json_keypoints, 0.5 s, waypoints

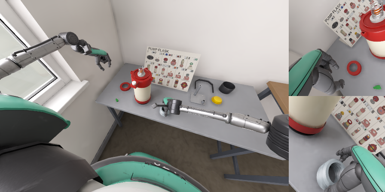R 482 13 746, 1 0 -100, 96 28 1, 81, tips 15 -6 124, 24 103 125, 6 79 126, -10 41 66, -21 39 59. L 517 433 981, 0 -1 -100, -93 36 0, 17, tips 15 -25 124, 16 -69 125, 6 -44 74, -10 -40 66, -22 -39 60. Base. Head 19 48. Camera 106 26 1344, 58 22 -79, 32 -95 -2
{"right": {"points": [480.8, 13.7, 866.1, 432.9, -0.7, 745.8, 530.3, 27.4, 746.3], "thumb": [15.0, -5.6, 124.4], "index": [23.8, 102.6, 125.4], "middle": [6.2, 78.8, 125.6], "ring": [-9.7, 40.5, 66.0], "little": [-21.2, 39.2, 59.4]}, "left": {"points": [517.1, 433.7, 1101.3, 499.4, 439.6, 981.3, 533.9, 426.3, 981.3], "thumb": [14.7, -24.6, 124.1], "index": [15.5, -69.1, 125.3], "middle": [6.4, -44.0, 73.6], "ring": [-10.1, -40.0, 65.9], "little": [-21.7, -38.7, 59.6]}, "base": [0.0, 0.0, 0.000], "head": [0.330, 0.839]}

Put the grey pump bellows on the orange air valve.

{"right": {"points": [480.9, 13.5, 884.5, 445.2, 2.6, 764.4, 518.2, 23.6, 764.7], "thumb": [15.5, 17.1, 126.5], "index": [23.1, 91.1, 128.3], "middle": [6.3, 65.3, 121.9], "ring": [-9.7, 40.5, 60.8], "little": [-20.5, 39.8, 54.8]}, "left": {"points": [517.0, 433.8, 1101.4, 499.2, 439.7, 981.4, 533.9, 426.3, 981.4], "thumb": [14.5, -24.4, 124.1], "index": [15.4, -68.9, 125.3], "middle": [6.3, -44.1, 73.0], "ring": [-10.2, -40.0, 65.7], "little": [-21.4, -38.7, 59.6]}}
